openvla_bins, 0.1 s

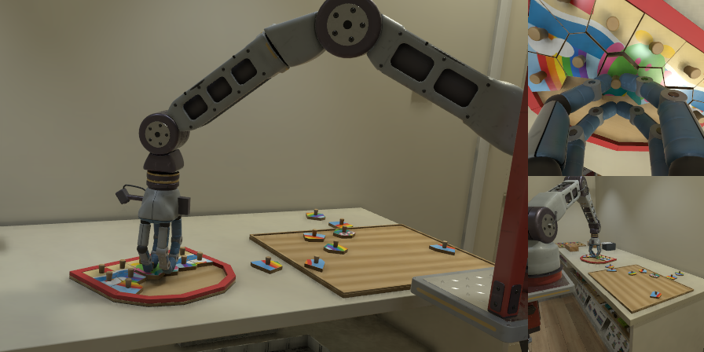R -196 166 1322, -7 98 20, 23 -18 96, 6, tips 18 -11 146, 18 11 146, -18 6 145, -18 -5 145. Camera 478, 9 -98 -20

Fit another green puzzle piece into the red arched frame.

127 129 129 128 128 128 0 128 128 128 128 128 128 128 128 128 128 128 128
